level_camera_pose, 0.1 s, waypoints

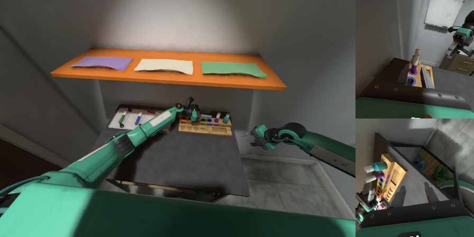R 384 574 344, -32 87 38, 54 50 -68, 50. L 201 564 527, 98 20 1, 1 -1 -100, 32. Base. Head 6 49. Camera 668, 0 75 66, 100 0 0
R596643336468587538554550432050 L550641382598520501501499400032 B500500500 E500500

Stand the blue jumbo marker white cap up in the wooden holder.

L535641385591538515519494402032 B500499500 E498498
